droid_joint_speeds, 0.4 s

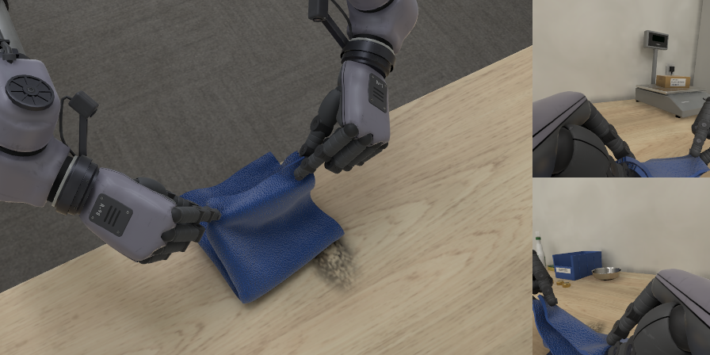R joints 20 1 72 62 -53 -26, 602 -93 89, 8 71 -70, 92 21 32, 0, tips 13 39 125, 21 51 126, 5 45 63, -12 43 56, -28 40 50. L joints 17 -7 77 53 -49 -22, 604 38 107, 14 -72 -68, -93 15 -35, 0, tips 13 -39 126, 21 -53 127, 5 -45 63, -12 -43 55, -28 -40 51. Torso joints 648. Base. Camera 903 -207 740, -42 27 -87, 46 89 5

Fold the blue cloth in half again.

[-0.14, 0.11, -0.12, 0.63, 0.18, -0.68, 1.00, 0.000, 0.000, 0.000, 0.000, 0.000, 0.000, 0.000, 0.000, 0.000, 0.000, 0.000, 0.000, 0.000, 0.000, 0.000, -0.18, 0.02, -0.04, 0.45, 0.23, -0.56, 1.00, 0.000, 0.000, 0.000, 0.000, 0.000, 0.000, 0.000, 0.000, 0.000, 0.000, 0.000, 0.000, 0.000, 0.000, 0.000, 0.000, 0.000, 0.000, 0.000]
